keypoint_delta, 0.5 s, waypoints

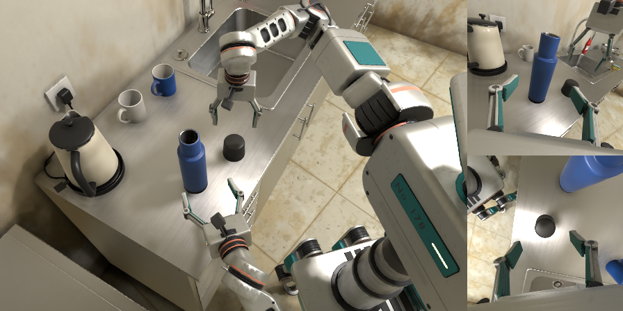R 23 818 654, 0 100 -1, -100 0 6, 105. L -46 813 419, -33 27 90, 94 -1 35, 112. Camera 990, 2 84 55, 100 -2 0

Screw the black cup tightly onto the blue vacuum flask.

R501531501501499503500500500 L481553536499501501499500499
